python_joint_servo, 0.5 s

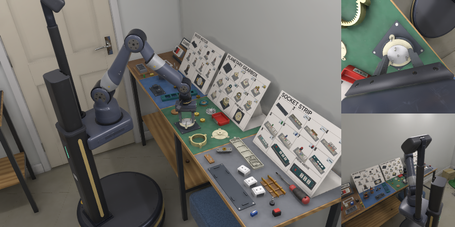R joints 48 43 91 1 47 90, 364 -330 39, 0 1 -100, -67 74 0, 56. Torso joints 525. Base. Camera -596 -1481 1088, 50 67 -55, 77 -64 -8
arm.servo_j([0.830, 0.748, 1.580, 0.009, 0.817, 1.575])
arm.gripper.move(0.056)
torso.move(0.525)
base.move(0.000, 0.000, 0.000)

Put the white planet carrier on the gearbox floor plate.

arm.servo_j([0.830, 0.749, 1.578, 0.009, 0.816, 1.574])
arm.gripper.move(0.067)
